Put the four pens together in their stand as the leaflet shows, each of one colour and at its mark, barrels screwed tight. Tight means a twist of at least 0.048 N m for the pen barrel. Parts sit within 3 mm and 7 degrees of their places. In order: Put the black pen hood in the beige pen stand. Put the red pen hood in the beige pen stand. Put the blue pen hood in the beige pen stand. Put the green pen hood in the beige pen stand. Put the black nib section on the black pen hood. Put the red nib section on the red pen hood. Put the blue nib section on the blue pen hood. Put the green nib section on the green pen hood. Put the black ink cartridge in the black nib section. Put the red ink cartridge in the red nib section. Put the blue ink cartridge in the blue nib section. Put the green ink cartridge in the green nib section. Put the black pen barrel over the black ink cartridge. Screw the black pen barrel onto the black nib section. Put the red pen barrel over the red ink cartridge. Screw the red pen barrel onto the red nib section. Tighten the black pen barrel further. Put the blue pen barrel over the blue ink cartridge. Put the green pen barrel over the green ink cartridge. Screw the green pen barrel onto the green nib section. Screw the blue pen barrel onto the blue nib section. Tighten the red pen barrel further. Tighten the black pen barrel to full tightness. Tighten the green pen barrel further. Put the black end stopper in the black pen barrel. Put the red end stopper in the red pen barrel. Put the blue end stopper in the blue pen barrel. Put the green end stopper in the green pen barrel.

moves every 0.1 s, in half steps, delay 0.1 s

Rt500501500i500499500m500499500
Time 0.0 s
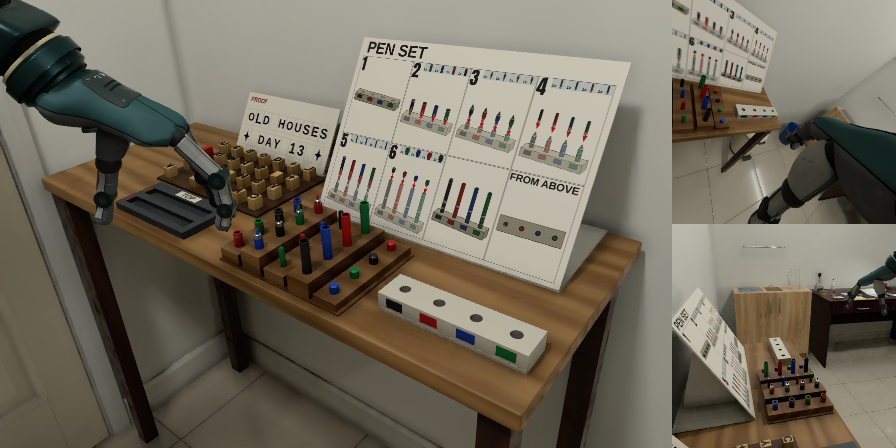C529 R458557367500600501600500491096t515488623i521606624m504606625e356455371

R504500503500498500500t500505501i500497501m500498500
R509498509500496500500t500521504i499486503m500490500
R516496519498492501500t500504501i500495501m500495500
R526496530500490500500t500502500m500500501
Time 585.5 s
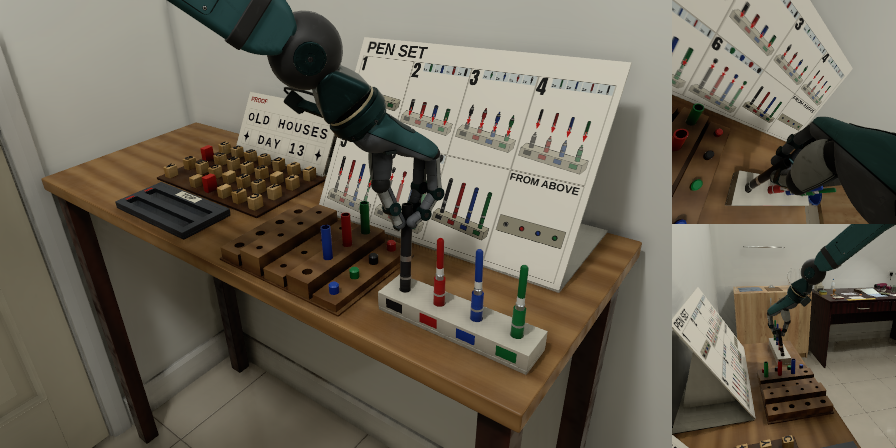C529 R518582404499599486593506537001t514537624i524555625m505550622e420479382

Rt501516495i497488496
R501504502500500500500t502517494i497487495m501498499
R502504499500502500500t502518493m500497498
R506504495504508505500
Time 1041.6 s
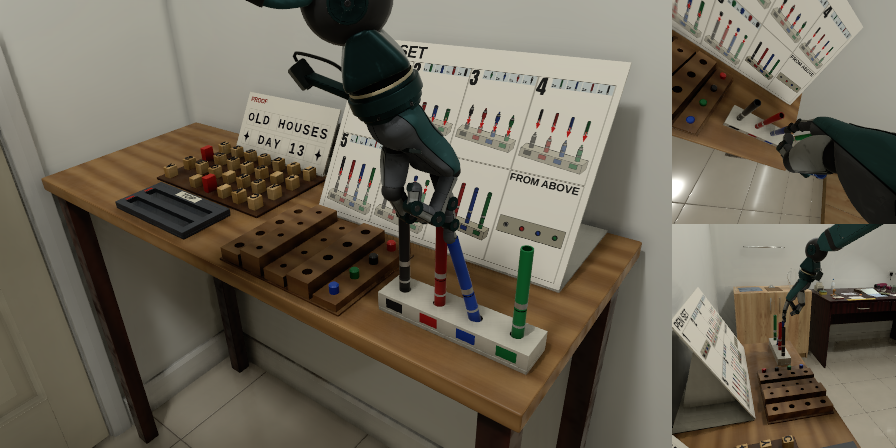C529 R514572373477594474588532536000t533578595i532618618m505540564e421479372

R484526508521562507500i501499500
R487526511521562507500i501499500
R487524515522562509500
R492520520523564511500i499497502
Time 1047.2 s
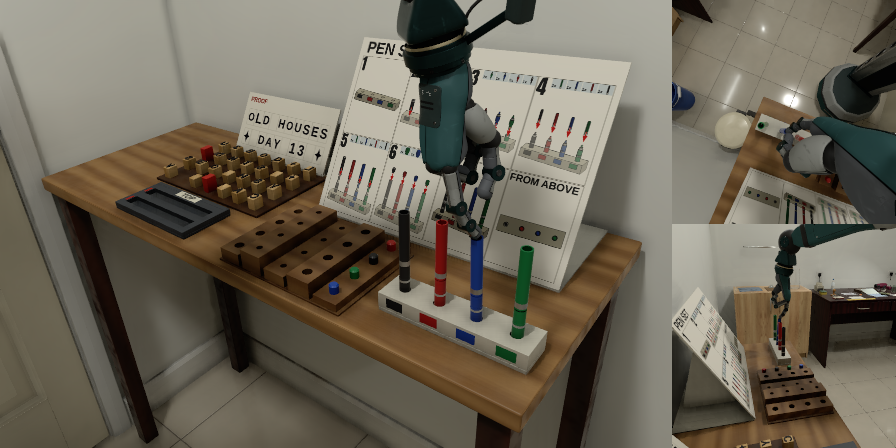C529 R541563393565565539454575453000t533578595i529617617m505540564e431491379

R469508513474400497500i500495503
R466508508474398497500i500496503
R464506500474398497500i500496502
R463506493474400497500
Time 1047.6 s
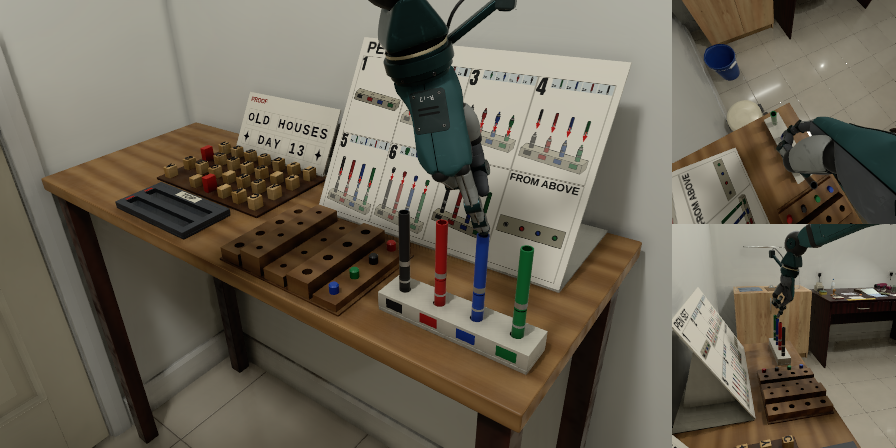C529 R533564395534572560495565424000t533578595i529612620m505540564e428487378

R467506487474400497500
R469508482473400500500
R473508477473400500500
R480506472473400500500
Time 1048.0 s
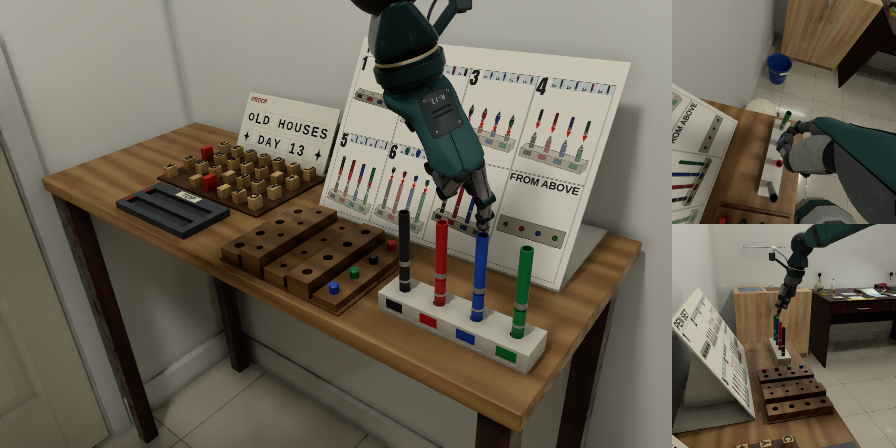C529 R525566392492583555551551430000t533578595i529610621m505540564e426485376

R486502467475400499500
R491500464473400500500
R498500463475400499500
R503500465475398499500
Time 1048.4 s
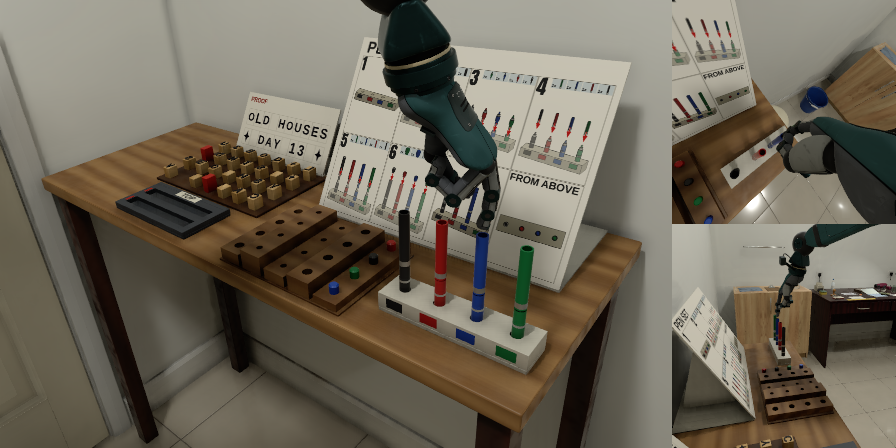C529 R521567384465591521588540473000t533578595i529610621m505540564e427486374

R510498466473398500500
R516496468473398500500
R522496472473396500500
R528494475473394500500
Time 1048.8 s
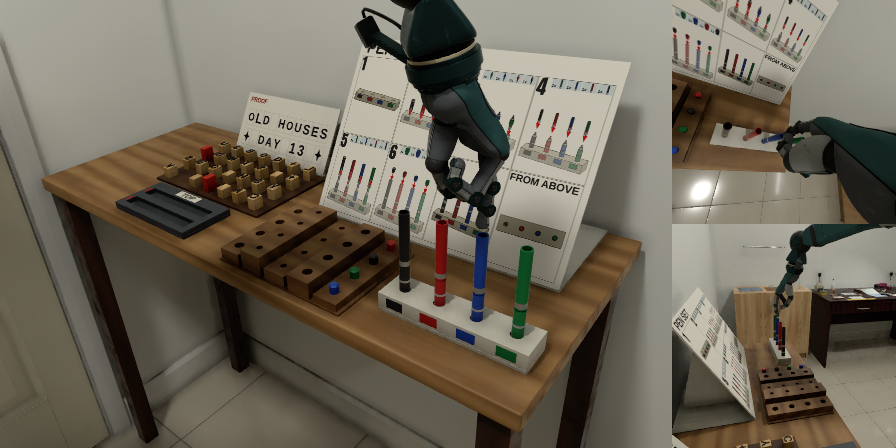C529 R524566375466591477586540532000t533578595i529610621m505540564e431490373

R531492482473394500500
R535492490473394500500
R538492497473394500500
R538492501473392500500
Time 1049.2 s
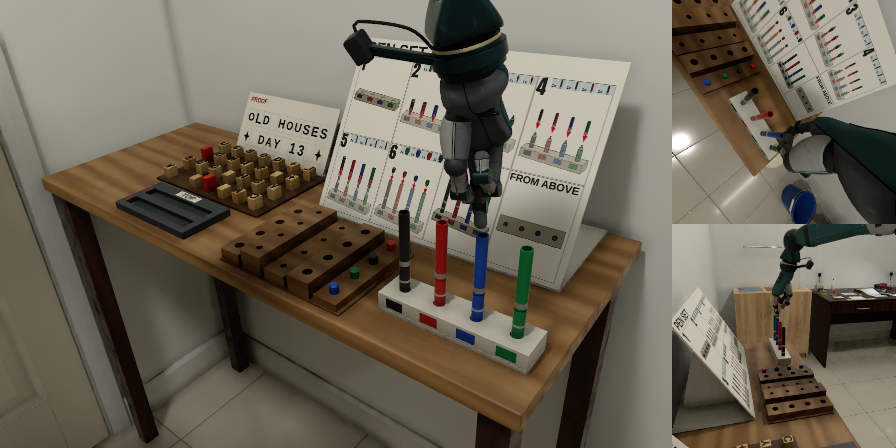C529 R532564371498583445543551575000t533578595i529610621m505540564e435497373

R535494508473392500500
R534494515475392499500
R531494523474390497500
R525498528474390497500
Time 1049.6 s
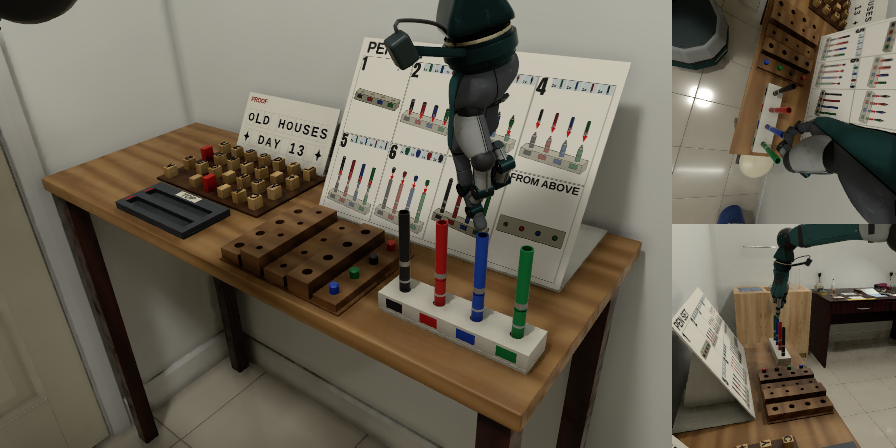C529 R542563374549571449476567570000t533578595i529610621m505540564e438503376

R516496532474392497500
R510498535475394499500
R506500530479412499500
R502500521484436499500
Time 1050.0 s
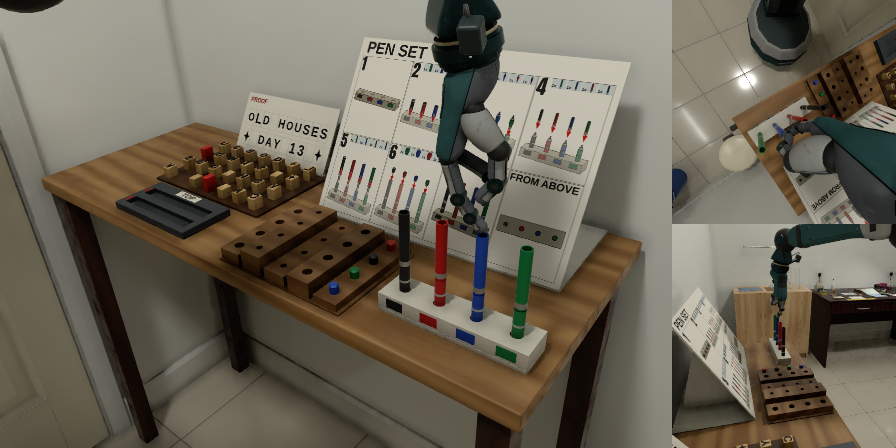C529 R545562382574565480442576530000t533578595i529610621m505540564e437501378

R499498512492466497500
R500500504497488499500
hold
hold
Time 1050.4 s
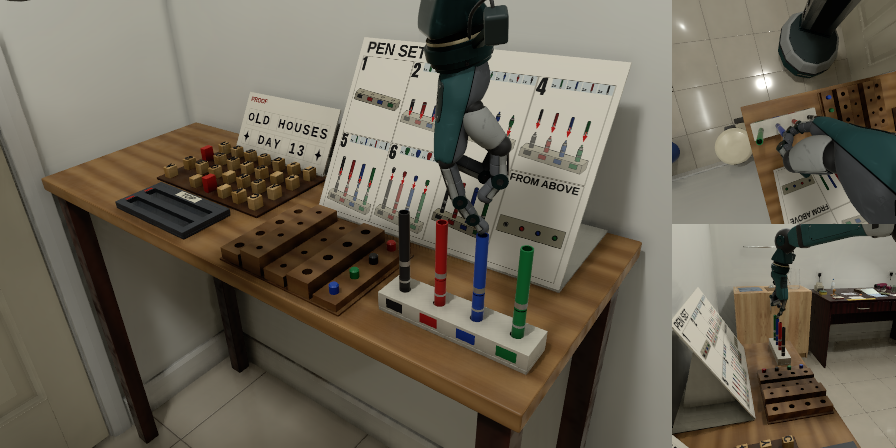C529 R546562384577563493438577513000t533578595i529610621m505540564e436499379

hold
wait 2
R497502499
R497504499
R500506500
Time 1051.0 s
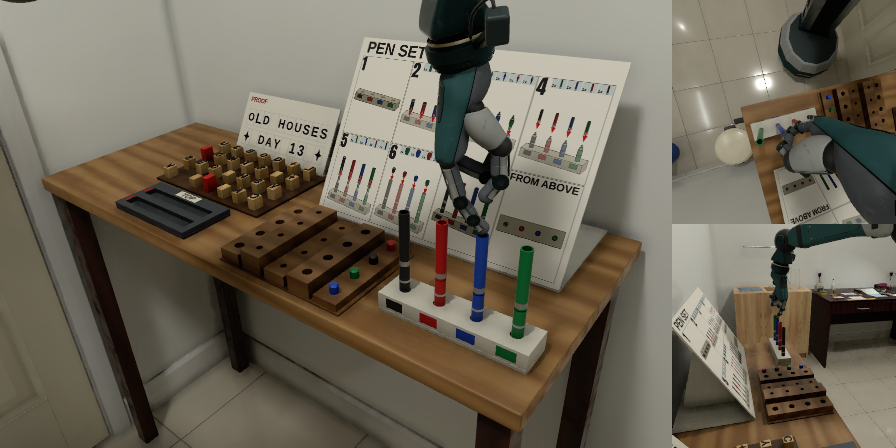C529 R545562384577563493438577513000t533578595i529610621m505540564e435498379

R500508500
R500508500
R500508500
R500506500
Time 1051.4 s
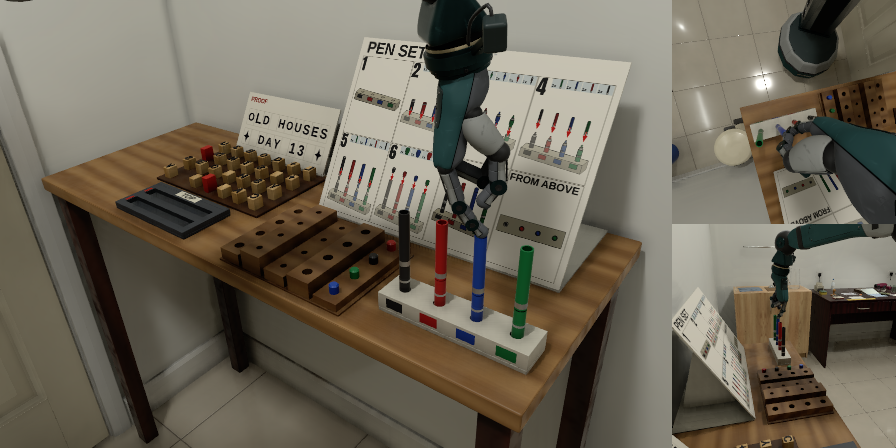C529 R545564384577563493438577513000t533578595i529609621m505540564e436498379

R503508501
R503508501i499502500
R500508500
R496510500i500504499
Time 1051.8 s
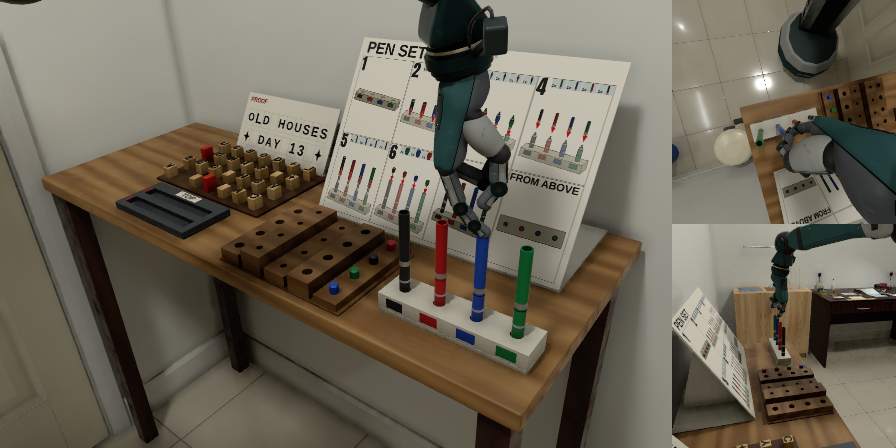C529 R546564384577563493438577513000t533578595i529606622m505540564e436499379

R493510499i500505498
R490510498i501506498
R487510495501500497500
R484512494i501508497
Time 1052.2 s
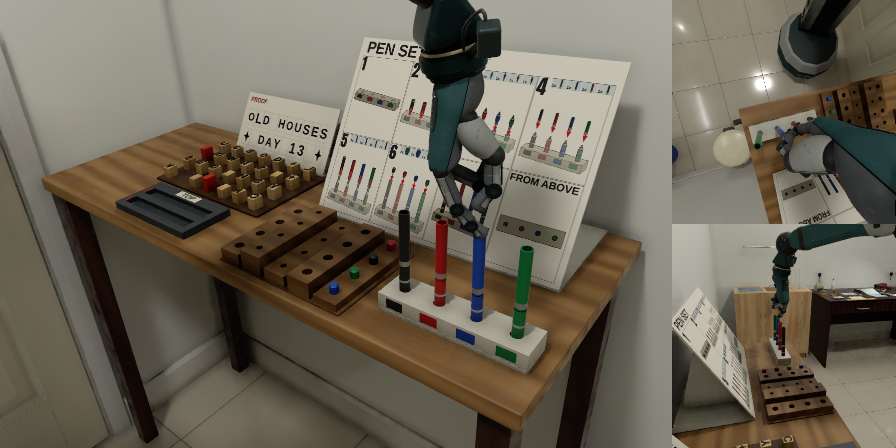C529 R544564384577563493438577513000t533578595i528604623m505540564e434496378

R480512496
R483514497i501509497
R486514498501500497500i502511496
R490514498
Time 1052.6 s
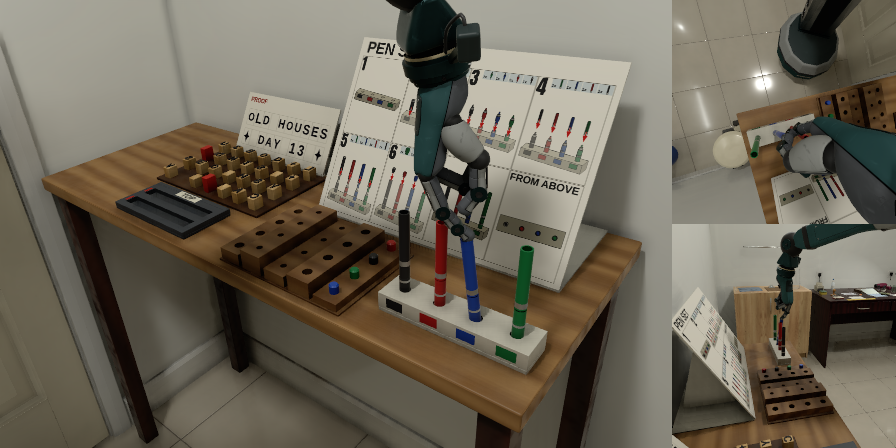C529 R540565383578563493438578513000t533578595i528604623m505540564e431492378

R495514498i502512496
R497514499i502513495
hold
Ri503516493
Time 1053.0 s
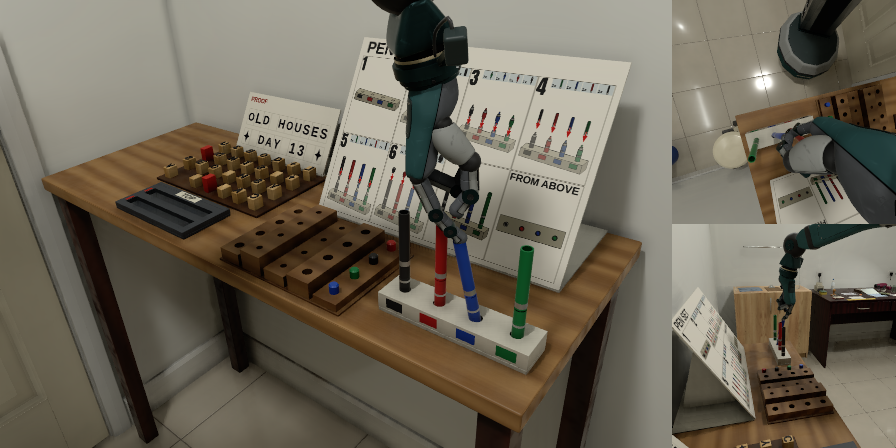C529 R538565383578562493439578513000t533578595i528604624m505540564e430490378

Ri503515494
Ri503515493
Ri503516493
Ri503517492
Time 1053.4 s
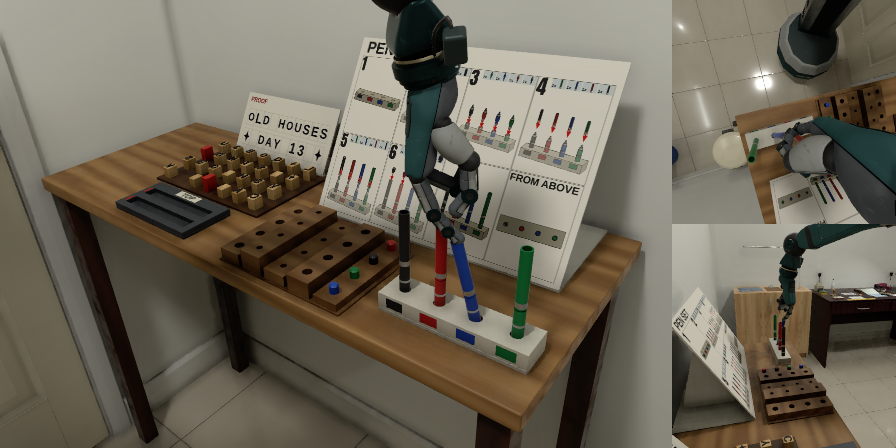C529 R538565383578562493439578513000t533578595i528606622m505540564e430490378

hold
hold
R498516492504516498500i502516493
R493518481512540497500
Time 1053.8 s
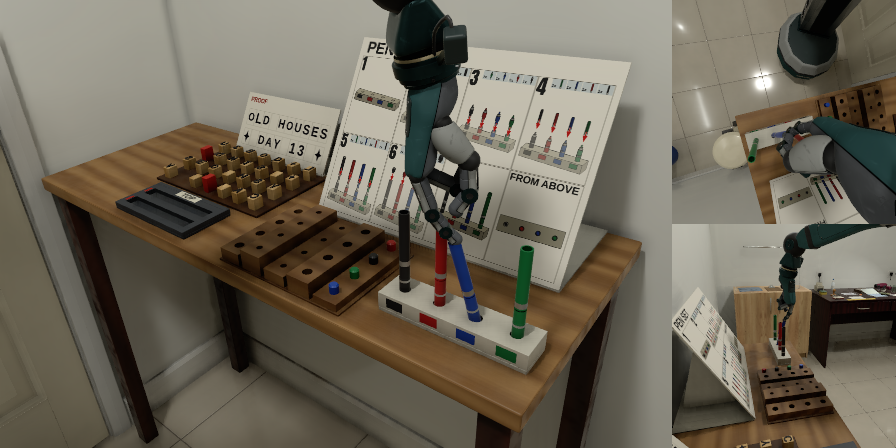C529 R538565383578562493439578513000t533578595i529609622m505540564e430490378

R486520471515558495500i502516492
R482524469518564496500
R482524467518566496500i504518490
R483524466519566498500i505517491
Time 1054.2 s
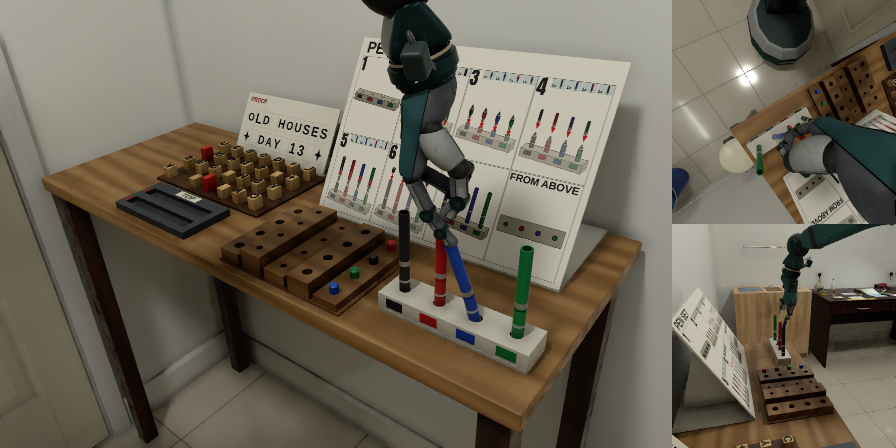C529 R535565377571563469453576545000t533578595i526608623m505540564e428487376

R485524465519566498500i506517491
R486526467520564499500i506517491
R484526468518564500500i507517491
R482528469518564500500i507515492
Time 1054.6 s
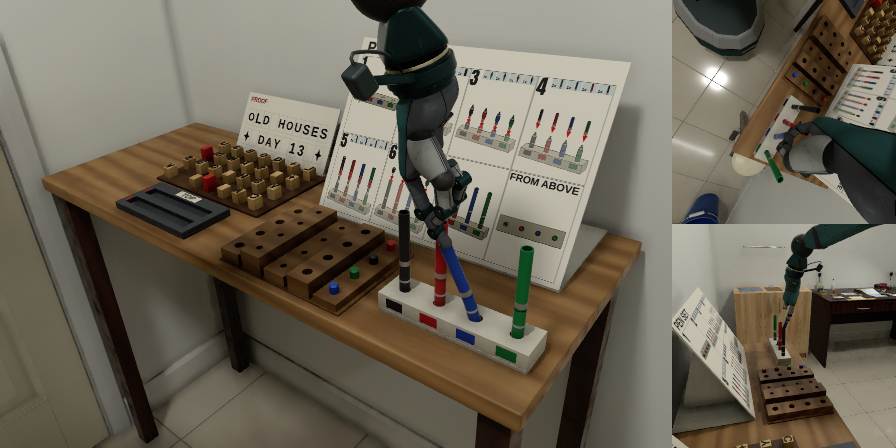C529 R531566372555567451477569569000t533578595i526611621m505540564e427486375

R482528469518564500500i508514493
R481528469518562500500i508514493
R479528470519562502500i509513493
R477530471519564502500i509511494
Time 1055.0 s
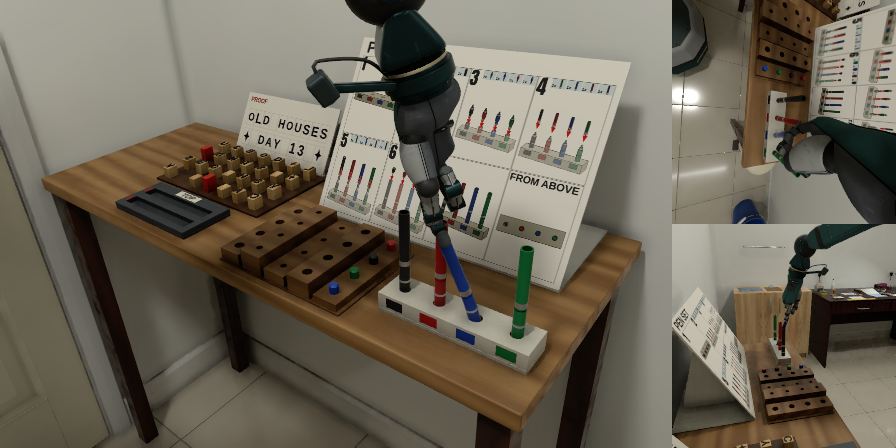C529 R526568370530575441513558580000t533578595i527614620m505540564e426485374

R476530474519564502500i510510494
R475530476519562502500
R475530481520562504500i509508494
R477530485520562504500i508507495
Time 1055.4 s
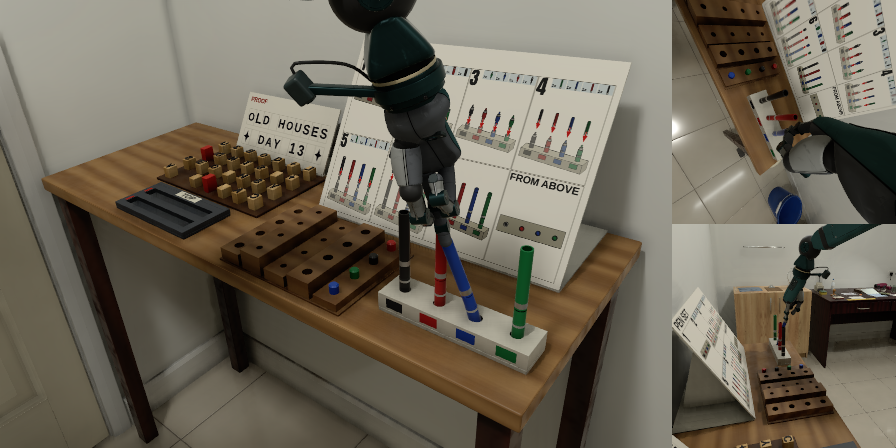C529 R521569369504584445549546574000t533578595i529617619m505540564e424483373

R476530487520562504500i508505496
R478530491521562506500i506503497
R478528495521562506500i505502497
R479528499521562507500i504501498
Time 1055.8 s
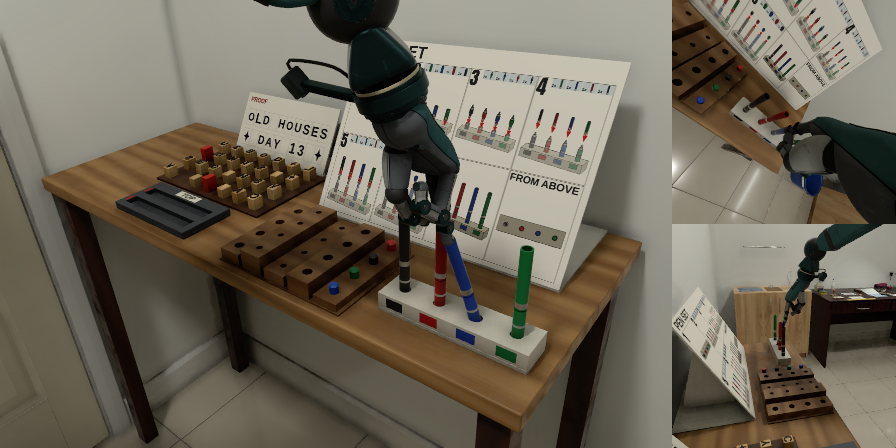C529 R516571371484591462579535551000t533578595i532618619m505540564e422480372

R479526502521562507500i503503497
R482526504521562507500i502500498
R485526510521562507500i502502496
R486526513522562509500i501500497
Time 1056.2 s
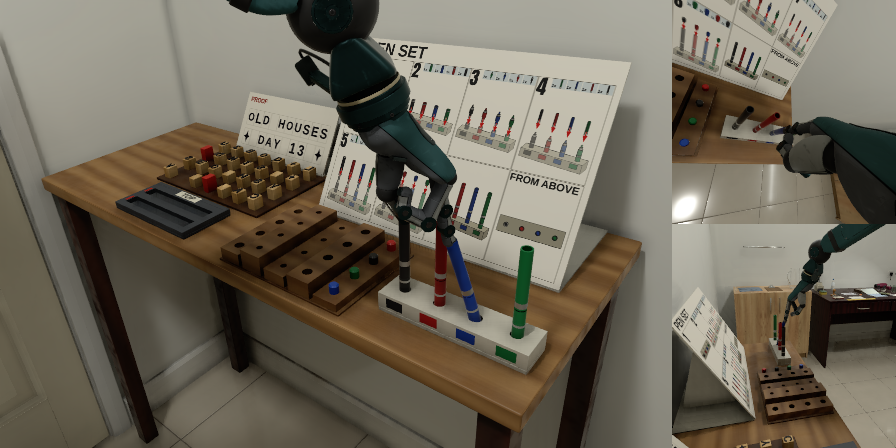C529 R512573375473596488594528517000t533578595i534618618m505540564e419478372

R491524518523562511500i500495500
R493520523523562511500i499493503
R497516526523562511500i495493504
R500514527523564511500i496493504
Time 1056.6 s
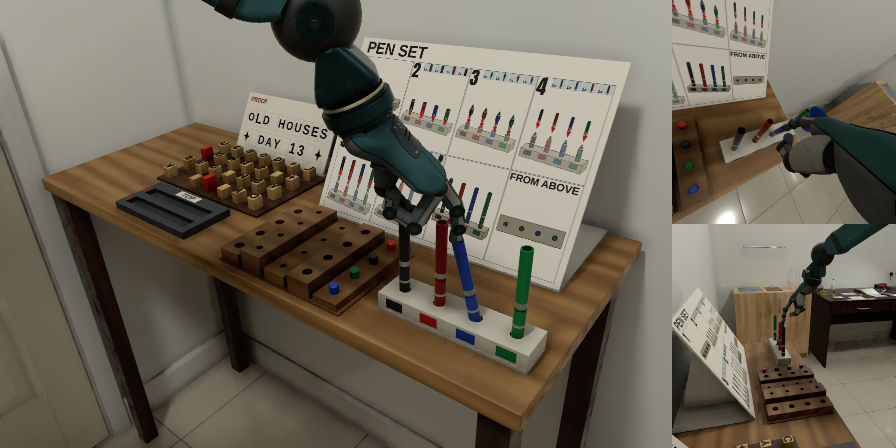C529 R510574381474595517594529480000t533578595i537619614m505540564e418476373

R502512528523564511500i493493504
R503512530524564513500i495493504
R506510530524564513500i492493504
R509512531523564511500i494493504
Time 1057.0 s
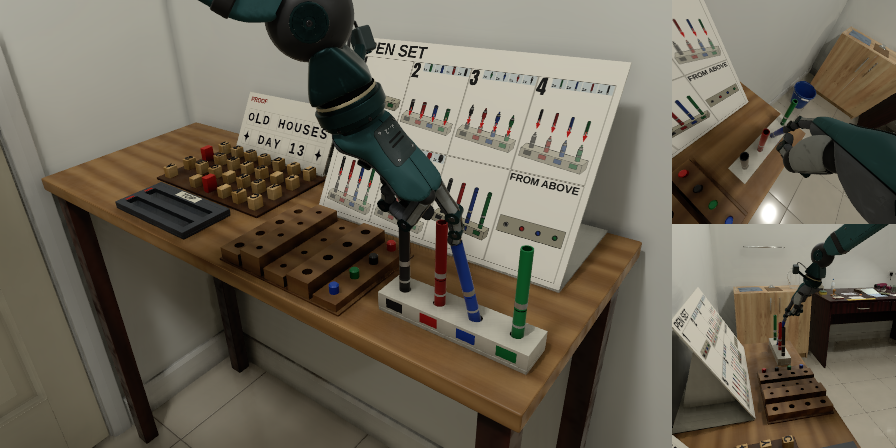C529 R512573387486590542576537447000t533578595i535615617m505540564e417475374

R511512532523564511500i493494504
R513512531523564511500i493496503
R517510530523566511500i492497503
R518510529523566511500i492500502
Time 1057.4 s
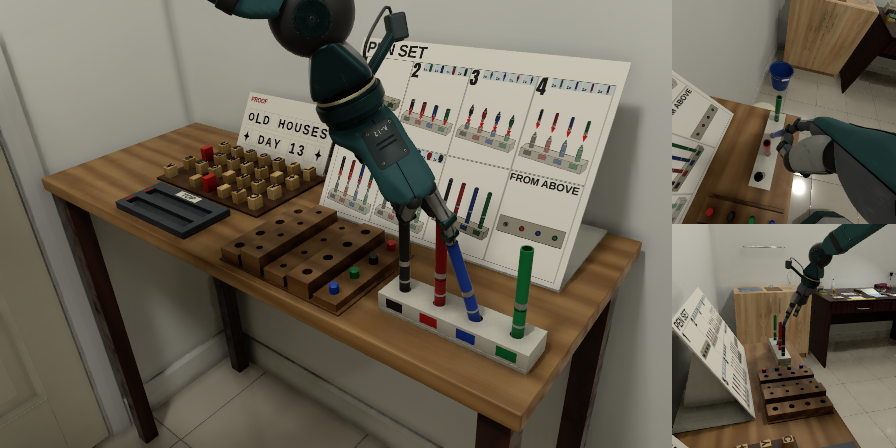C529 R516572392507581559547549427000t533578595i534608621m505540564e417476375

R519510531523566511500i490500501
R520512528523566511500i492503500
R521512525524566508500i491503499
R519512522523566507500i493507498
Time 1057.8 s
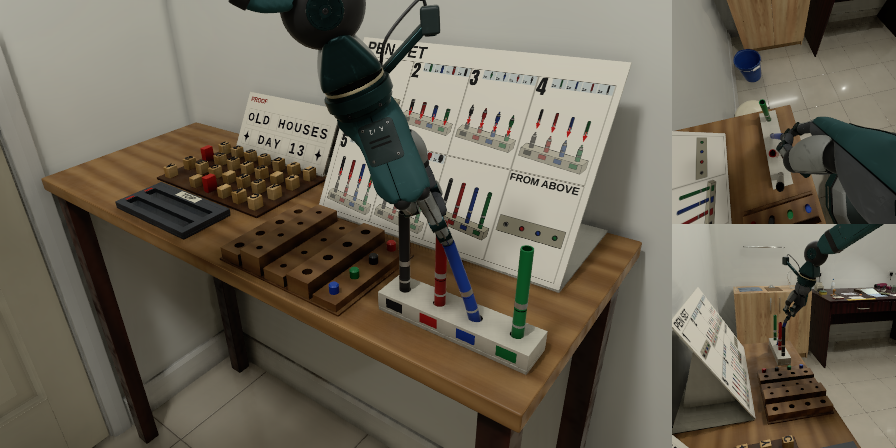C529 R522570393533571562510563423000t533578595i529602624m505540564e419477376

R520512519523566507500i494510497
R520510515523566507500i495511496
R519510511523566507500i496513496
R519510506523566507500i497514495
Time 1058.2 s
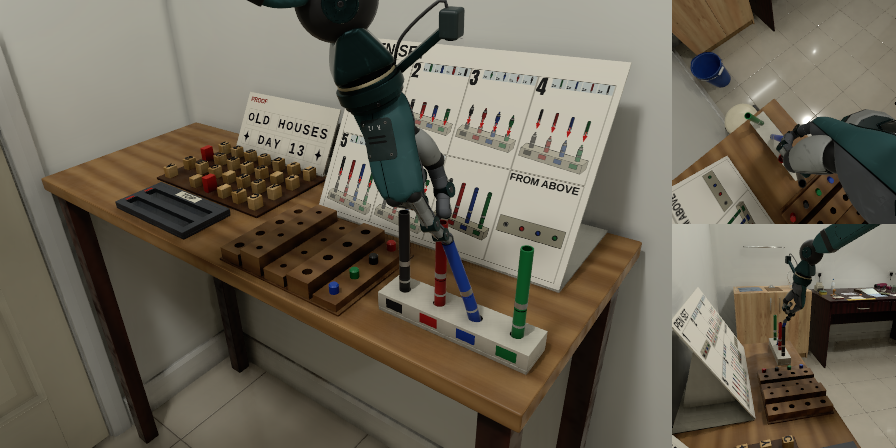C529 R527568392558563552476574437000t533578595i525600625m505540564e421479377

R518510505522566505500i498515495
R518512500522566505500i498517494
R513512500517550503500
Ri499519493
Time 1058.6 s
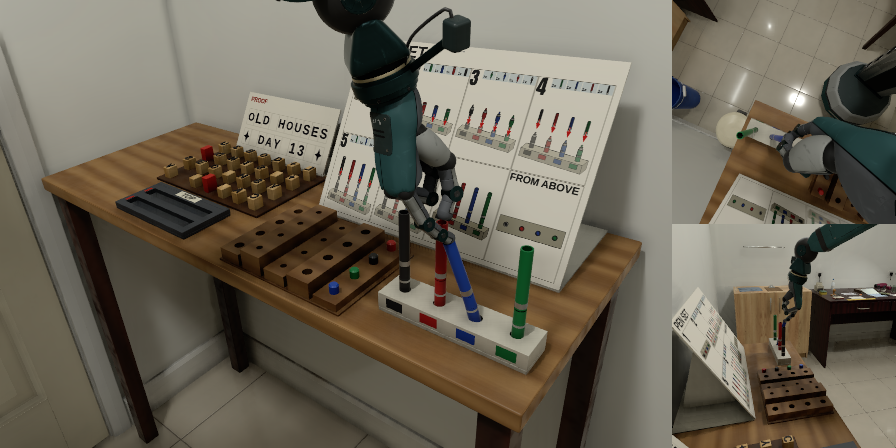C529 R532567389575559530451580466000t533578595i524600624m505540564e423482378

R501516511503508501500i500520492
Ri500521491
Ri501521491
R500518509i501519492
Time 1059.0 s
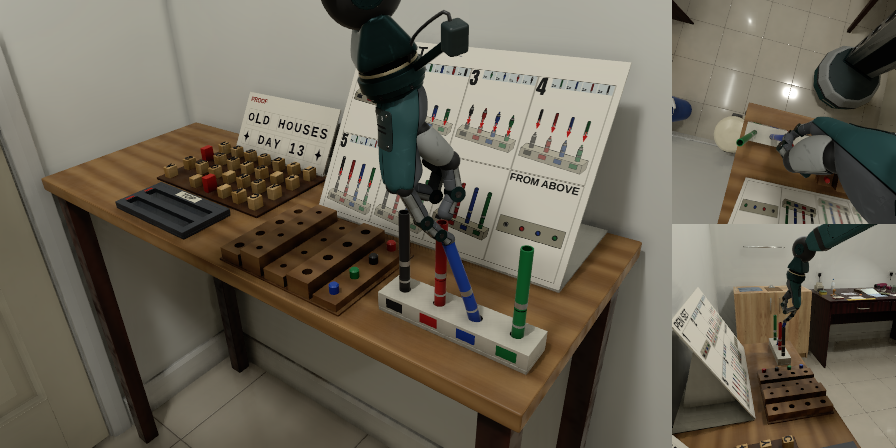C529 R533566389577559524447581474000t533578595i525604623m505540564e424482378

Ri502519492
Ri503520491
Ri503520491
R506516508i503521490
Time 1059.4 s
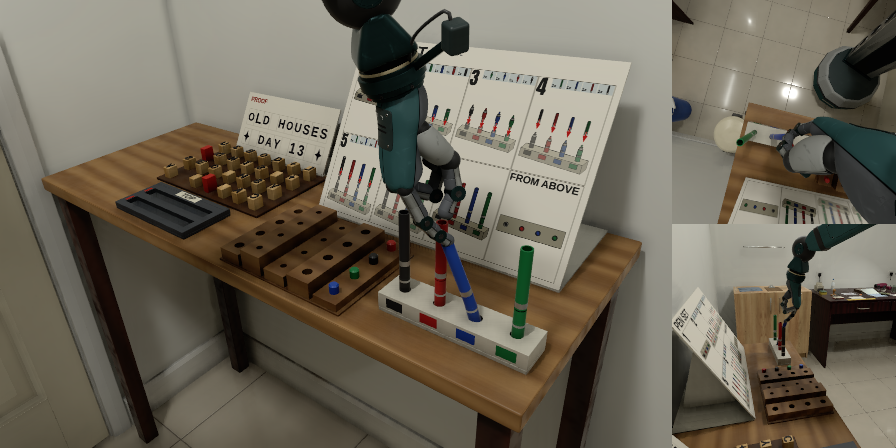C529 R533566389577559524447581474000t533578595i526605623m505540564e424482378

R515512508i503522489
R524508508501500502500i503522489
R529508508
R529510508501502502500
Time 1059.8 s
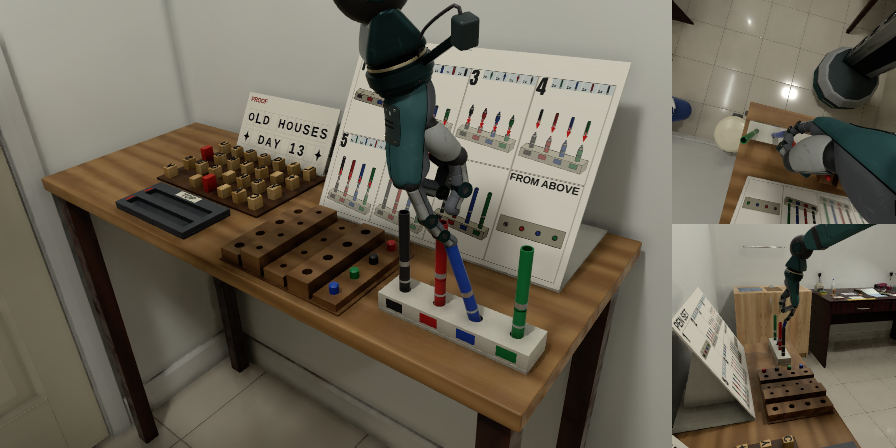C529 R536565389576560524446580474000t533578595i529614620m505540564e427486378

R530510507501502502500
R530512507499500503500i502513492
R531512509499500503500i502508495
R524514508501500502500i502505497
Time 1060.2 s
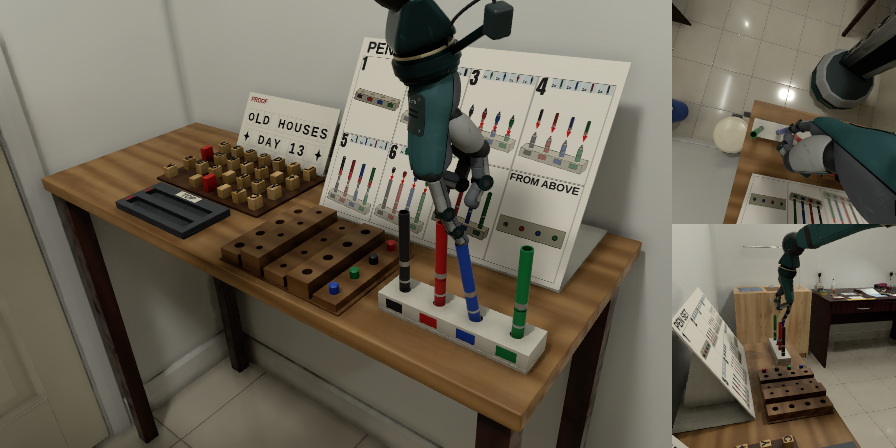C529 R541564389574563523442577474000t533578595i529620616m505540564e432493379

hold
Ri501503499
Ri500502499
R505514506i499501500
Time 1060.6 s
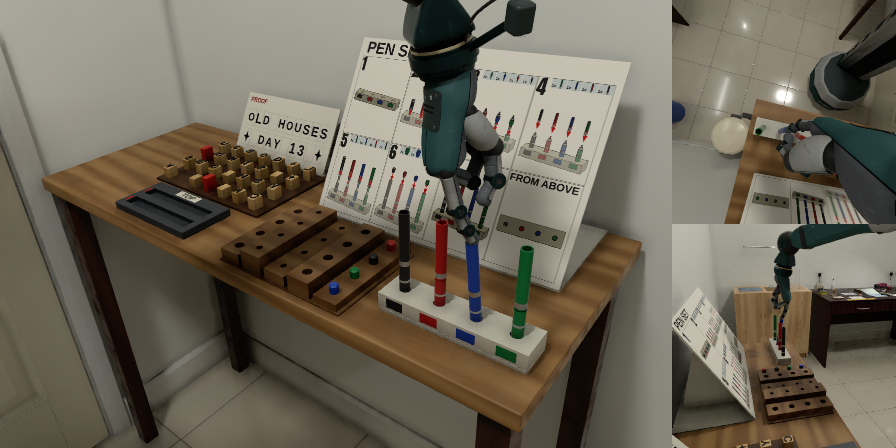C529 R543564389573564523441576474000t533578595i531619617m505540564e433495379

R505512506i499501499
R503508505i499501499
R502504508i498502499
R502500508
